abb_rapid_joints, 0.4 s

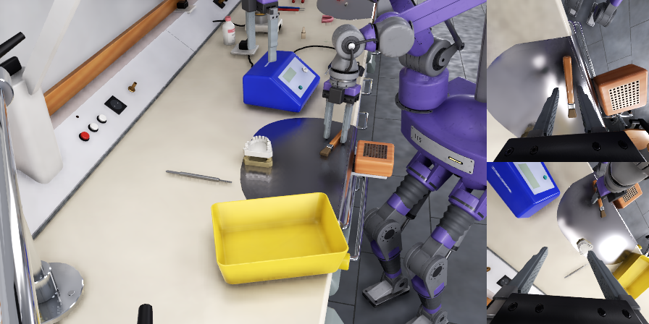R joints -4 34 49 -1 80 4, 537 -139 241, 0 0 -100, 0 100 0, 80. L joints -30 8 108 -12 78 59, 389 -29 16, 13 7 -99, -47 88 0, 34. Torso joints 245. Camera 1113 800 682, -40 -72 -56, -86 50 -3
T_ROB_R: MoveAbsJ [-4.0,33.6,48.9,-0.7,80.5,4.0], vmax, fine, tool0;
T_ROB_R: g_MoveTo 80.0;
T_ROB_L: MoveAbsJ [-29.6,8.1,108.3,-12.0,77.6,59.2], vmax, fine, tool0;
T_ROB_L: g_MoveTo 34.0;
Set_torso [244.6];

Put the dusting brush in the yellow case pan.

T_ROB_L: MoveAbsJ [-29.5,8.1,108.2,-11.6,77.6,59.4], vmax, fine, tool0;
T_ROB_L: g_MoveTo 0.0;
